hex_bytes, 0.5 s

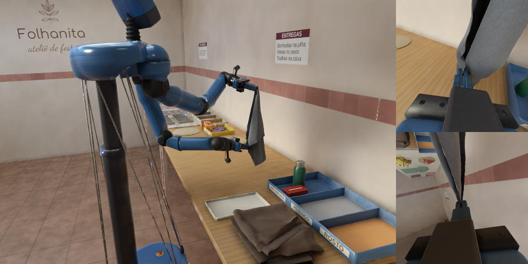R 310 210 1563, 70 22 -68, 70 -3 71, 2. L 261 549 1561, 77 30 56, 58 3 -82, 2. Base. Camera 720, -1 28 96, 100 4 0

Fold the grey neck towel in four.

80D7958006D9845857FF18086817D04D47EF981FFF800800800
